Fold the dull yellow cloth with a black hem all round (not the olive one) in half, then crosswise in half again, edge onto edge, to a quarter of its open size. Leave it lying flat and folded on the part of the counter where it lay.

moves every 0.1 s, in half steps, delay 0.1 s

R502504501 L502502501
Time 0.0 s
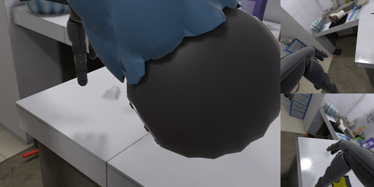C529 R478563390500600500494500600096t517487622i529606624m506607625r482607621e511524296 L406557405500600500506500400096t517513622i529394623m506393625r482393621e349542342

hold
Rr501490501
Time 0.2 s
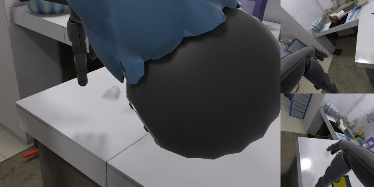C529 R478563390500600500494500600096t517487622i529606624m506607625r482607621e511524295 L406557405500600500506500400096t517513622i529394623m506393625r482393621e348542342

Rr504458495 L503504503
Rr505437468
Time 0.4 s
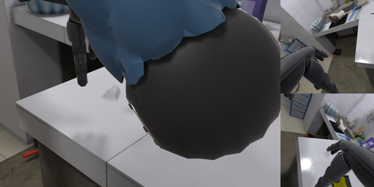C529 R478563390500600500494500600096t517487622i529606624m506607625r484589622e511524295 L406557405500600500506500400096t517513622i529394623m506393625r482393621e348542342

Rr503450449
Rr501479455
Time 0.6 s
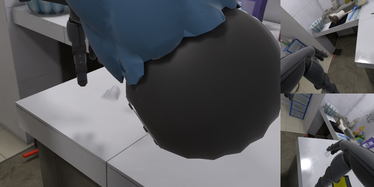C529 R478563390500600500494500600096t517487622i529606624m506607625r487543590e511524295 L406557405500600500506500400096t517513622i529394623m506393625r482393621e349542342

hold
Rr500500493
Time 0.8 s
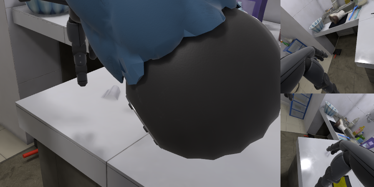C529 R478563390500600500494500600096t517487622i529606624m506607625r487540569e511524295 L406557405500600500506500400096t517513622i529394623m506393625r482393621e349542342

R503502503
R520504504500506500500t500506502i499494501m500494500r500500499
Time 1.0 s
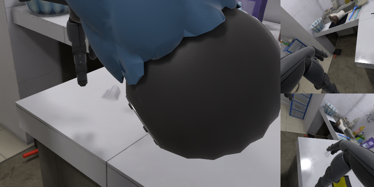C529 R478563390500600500494500600096t517487622i529606624m506607625r487540568e511524295 L406557405500600500506500400096t517513622i529394623m506393625r482393621e349542342

R547506506500514500500t500511502i499489501m500488500
R569506505499520502500t500512501i499489500m500488500
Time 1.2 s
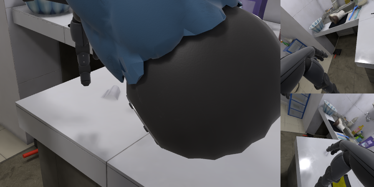C529 R481563390500600500497500600096t517490623i529601625m506603625r487540567e511524295 L406557405500600500506500400096t517513622i529394623m506393625r482393621e349542342

R577508504499524502500t500512500i499488500m500488500
R580508507500526500500t500510500i499488500m500488500
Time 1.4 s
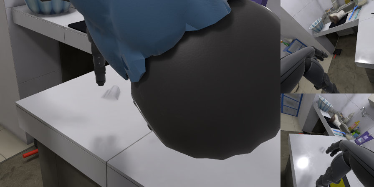C529 R491564391499600500508500600075t517501624i528592624m506593625r487540567e512522293 L406557405500600500506500400096t517513622i529394623m506393625r482393621e349542342

R587510508498530499500t500511500i499488500m500488500
R593514507498536499500t500505500i500498500m500499500
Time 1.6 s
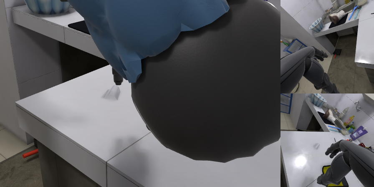C529 R500564391500600500519500598060t517507624i527583625m506585625r487540567e512521292 L406557405500600500506500400096t517513622i529394623m506393625r482393621e349542342

R596520507501542498500t500515499i500495500m500495499r500500497
R591528506501548498500t500502500i500497500m500496500r500500499
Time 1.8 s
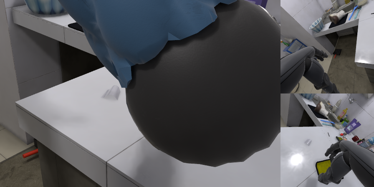C529 R511566392500600500534500594055t517512624i527583625m506584624r487540566e510523292 L406557405500600500506500400096t517513622i529394623m506393625r482393621e349542342

R583532507500554500500t500500499i500499500m500499500
R573536506498558499500t501510498i499493499m500494499r500500499
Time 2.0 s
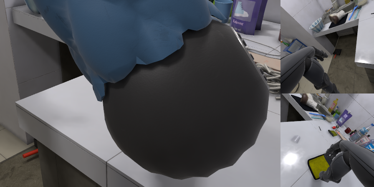C529 R520569392499600500553500585050t517514623i527580625m506581624r487540566e506527294 L406557405500600500506500400096t517513622i529394623m506393625r482393621e349542342

R563538506498558499500t499500500i500499500m500499500r500500501
R557540506500558500500t500498500i500501500
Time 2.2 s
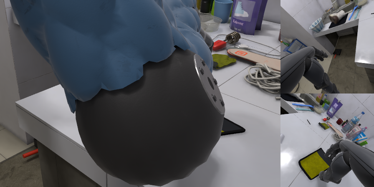C529 R527573392499600500570501571041t517519623i526576624m506578624r487540565e501532298 L406557405500600500506500400096t517513622i529394623m506393625r482393621e349542342

R555540506501558498500t500494501e463536547
R540530505500542497500
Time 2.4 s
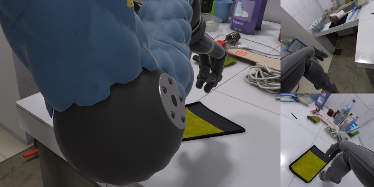C529 R532576393499600500581501559047t517515623i526579624m506580624r487540566e499534301 L406557405500600500506500400096t517513622i529394623m506393625r482393621e349542342

R517514504498518499500
hold
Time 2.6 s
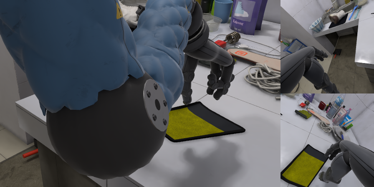C529 R535579393499600500588501547050t517513624i527580624m506580624r487540567e496537306 L406557405500600500506500400096t517513622i529394623m506393625r482393621e349542342

hold
hold
hold
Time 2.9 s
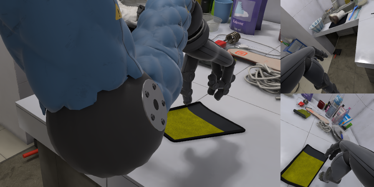C529 R535579393500600500588500547050t517513624i527580624m506580624r487540567e496537306 L406557405500600500506500400096t517513622i529394623m506393625r482393621e349542342

R503506503
R505508504
hold
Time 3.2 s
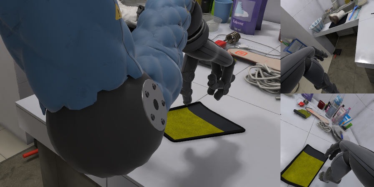C529 R535579393500600500588500547050t517513624i527580624m506580624r487540567e496537306 L406557405500600500506500400096t517513622i529394623m506393625r482393621e349542342

hold
hold
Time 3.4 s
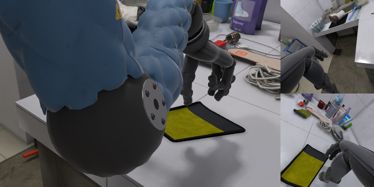C529 R535579393500600500588500547050t517513624i527580624m506580624r487540567e496537306 L406557405500600500506500400096t517513622i529394623m506393625r482393621e349542342

R499522520
R496540539500502500500
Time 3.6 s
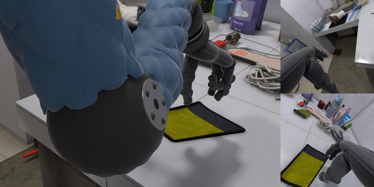C529 R535581395500600500588500547050t517513624i527580624m506580624r487540567e496538307 L406557405500600500506500400096t517513622i529394623m506393625r482393621e349542342

R495550543
R495550537
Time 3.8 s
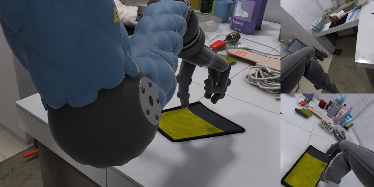C529 R535586400500600500589500546050t517513624i527580624m506580624r487540567e494540312 L406557405500600500506500400096t517513622i529394623m506393625r482393621e349542342

R497550526
R498550514501502498500
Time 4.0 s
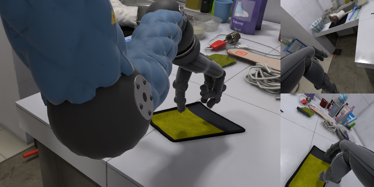C529 R534591402500600500589500546050t517513624i527580624m506580624r487540567e493541315 L406557405500600500506500400096t517513622i529394623m506393625r482393621e349542342

R501544506
R502536501500500500500
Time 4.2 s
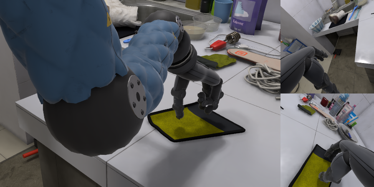C529 R534596403500600500589500545050t517513624i527580624m506580624r487540567e492541316 L406557405500600500506500400096t517513622i529394623m506393625r482393621e349542342

R503528503
R503522503
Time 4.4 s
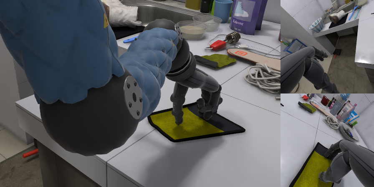C529 R534598403500600500589500546050t517513624i527580624m506580624r487540567e491541317 L406557405500600500506500400096t517513622i529394623m506393625r482393621e349542342

R502514501
Rt500501500
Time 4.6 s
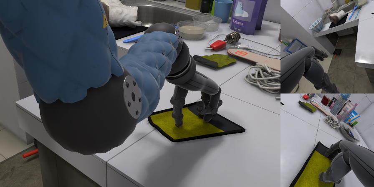C529 R534599403500600500589499546050t517513624i527580624m506580624r487540567e491541317 L406557405500600500507500400096t517513622i529394623m506393625r482393621e349542342

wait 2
Rt500506500i500495500m500495500
R500510500
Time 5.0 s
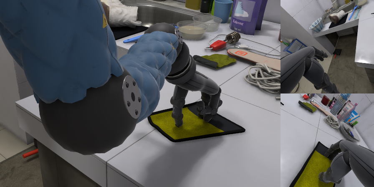C529 R534599403500600500589500546050t517513624i527579624m506580624r487540567e491541317 L406557405500600500506500400096t517513622i529394623m506393625r482393621e349542342

hold
Rt500505500i500496500m500496500
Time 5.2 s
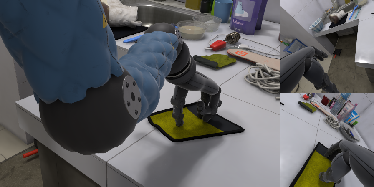C529 R534599403500600500589500546044t516515624i526576624m506576624r487540567e491541317 L406557405500600500506500400096t517513622i529394623m506393625r482393621e349542342

Ri500496500m500496500
R500508500t500505500i500496500m500496500
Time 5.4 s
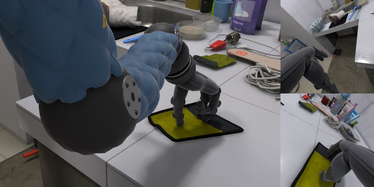C529 R534599403500600500589500546042t516516624i526575624m506575624r487540567e491541317 L406557405500600500506500400096t517513622i529394623m506393625r482393621e349542342

Ri500496500m500496500
Rt501505500i500496500m500496500
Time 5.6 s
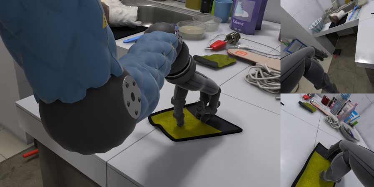C529 R534599403500600500589500546036t516518624i526572624m506571624r487540567e491542317 L406557405500600500506500400096t517513622i529394623m506393625r482393621e349542342

R503510500t501505500i500496500m500496500
Rt501505500i500496500m500496500
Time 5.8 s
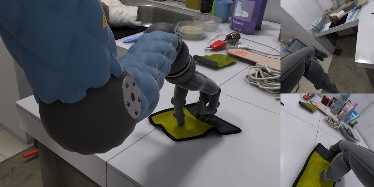C529 R534599403500600500589500546032t516520624i526569624m506569624r487540567e491542317 L406557405500600500506500400096t517513622i529394623m506393625r482393621e349542342

Rt500506500i500496500m500496500
R500508500i500496500m500496500
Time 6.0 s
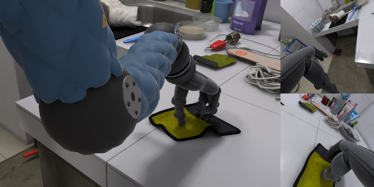C529 R534599403500600500589500546029t516521624i525567625m506566624r487540567e491541317 L406557405500600500506500400096t517513622i529394623m506393625r482393621e349542342

Rt500506499i500496500m500496500
Rt501506499i500495500m500496500
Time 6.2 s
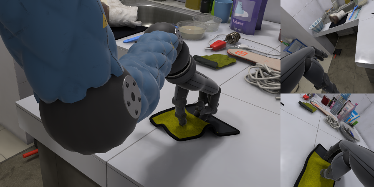C529 R534599403500600500589500546024t516524624i525565625m506564624r487540567e491542317 L406557405500600500506500400096t517513622i529394623m506393625r482393621e349542342

Rt501506500i500495500m500496500
R503510500i500495500m500496500
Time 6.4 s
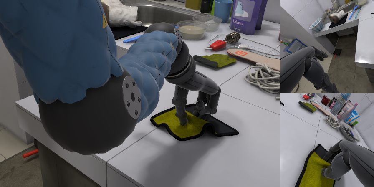C529 R534599403500600500589500546017t517527623i525562625m506561624r487540567e491542317 L406557405500600500506500400096t517513622i529394623m506393625r482393621e349542342

Rt500504500i500495500m500496500
Rt500505500i500495500m500496500
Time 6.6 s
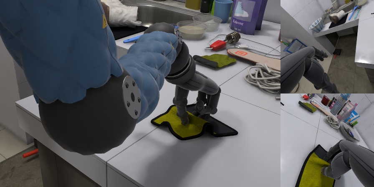C529 R534599403500600500589499546013t517529624i525559625m506559624r487540567e491542317 L406557405500600500506500400096t517513622i529394623m506393625r482393621e349542342

Rt500506500i500495500m500496500
R500510500t500505500i499495500m500496500
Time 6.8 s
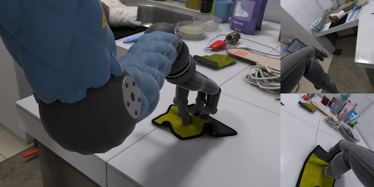C529 R534599403500600500589500546008t517532624i524556625m506556624r487540567e491541317 L406557405500600500506500400096t517513622i529394623m506393625r482393621e349542342

Rt500506500i499494500m500496500
Rt500507500i499494499m500495500
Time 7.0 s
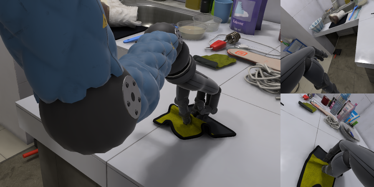C529 R534599403500600500589499546004t516533624i524554625m506554625r487540567e491542317 L406557405500600500506500400096t517513622i529394623m506393625r482393621e349542342

R501510498t501502499m500495500
R501510498i500497499m500494499
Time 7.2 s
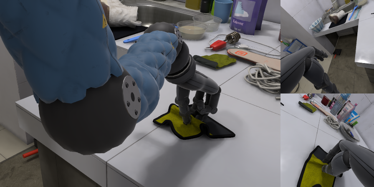C529 R534599403500600500589499546003t516534625i524553626m506553625r487540567e491542317 L406557405500600500506500400096t517513622i529394623m506393625r482393621e349542342

Rt501509497i500495498m500497498
R498508499t501515497i499493498m500497498r500500498
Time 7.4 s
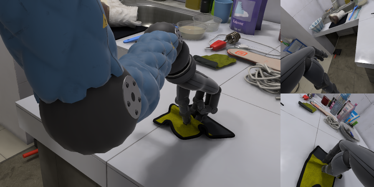C529 R534599403500600500589499546003t516532624i524552625m506551625r487540567e491542317 L406557405500600500506500400096t517513622i529394623m506393625r482393621e349542342

Rt502518496i499492497m500496497r500500497
Rr500500497
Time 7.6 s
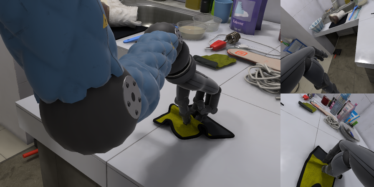C529 R534599403500600500589499546002t516534625i524553626m506552625r487540566e491542317 L406557405500600500506500400096t517513622i529394623m506393625r482393621e349542342

R503510500r500500497
Rr500500497
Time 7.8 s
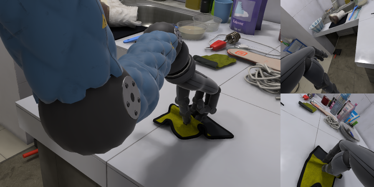C529 R534599403500600500589500546002t516535625i524553626m506552625r487540563e491542317 L406557405500600500506500400096t517513622i529394623m506393625r482393621e349542342

Rr500500497
Rr500500497
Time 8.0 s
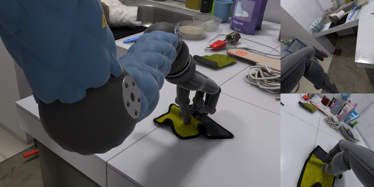C529 R534599403500600500589500546001t516535625i524553626m506552625r487540561e491542317 L406557405500600500506500400096t517513622i529394623m506393625r482393621e349542342

Rr500500497
R502492501r500501497
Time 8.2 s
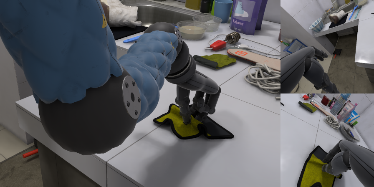C529 R534599403500600500589500546001t516535625i524553626m506552625r487540559e491542317 L406557405500600500506500400096t517513622i529394623m506393625r482393621e349542342

R501472498
R504454498502508494500r500501499
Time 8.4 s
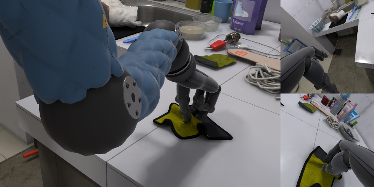C529 R534596403500600500589500546001t516535625i524554626m506552625r487541557e491541316 L407557405500600500506500400096t517513622i529394623m506393625r482393621e349542342

R504448498506520484500r500501499
R504450498508528475500r500501499
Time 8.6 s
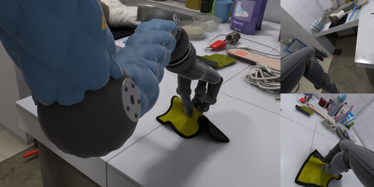C529 R535589403506600502592494539001t516535625i524554626m506552625r487542557e489542316 L406557405500600500506500400096t517513622i529394623m506393625r482393621e349542342

R504454498510534469500r500501499e464512509
R504466501509528474500e481506507
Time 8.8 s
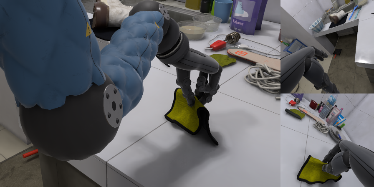C529 R535584402518598504595482527001t516535625i524554626m506553625r486542556e485543317 L406557405500600500507500400096t517513622i529394623m506393625r482393621e349542342

R503486503
R503500503500502497500
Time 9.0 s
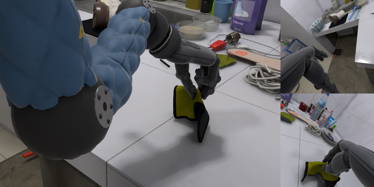C529 R536581402523597505595476521001t516535624i524554626m506553625r486543556e484544318 L406557405500600500506500400096t517513622i529394623m506393625r482393621e349542342

hold
hold
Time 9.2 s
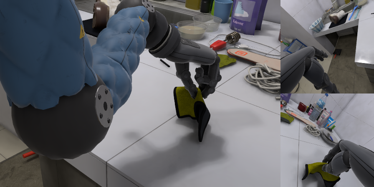C529 R536581402524597505595476521001t516535624i524554626m506553625r486543556e484544318 L406557405500600500506500400096t517513622i529394623m506393625r482393621e349542342

hold
hold
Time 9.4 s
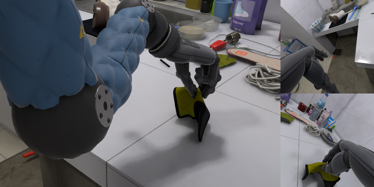C529 R536581402524597505595476521001t516535624i524554626m506553625r486543556e484544318 L406557405500600500506500400096t517513622i529394623m506393625r482393621e349542342

R504502501501520483500e503500513
R507500501504540464500
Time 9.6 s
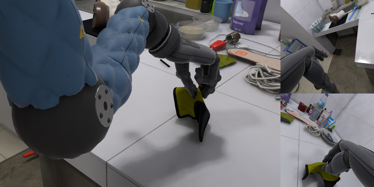C529 R536581402529596504594471515001t516536624i524554626m506553625r486543556e485544319 L406557405500600500506500400096t517513622i529394623m506393625r482393621e349542342

R507502504503544456500e486506554
R503508505499542455500e497502566
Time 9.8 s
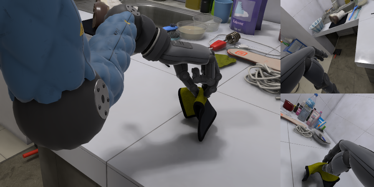C529 R537581402544590499590456499001t515536624i524554626m506553625r486543556e483544325 L406557405500600500506500400096t517513622i529394623m506393625r482393621e349542342

R502520504496536455500e490500572
R492536506495526456500
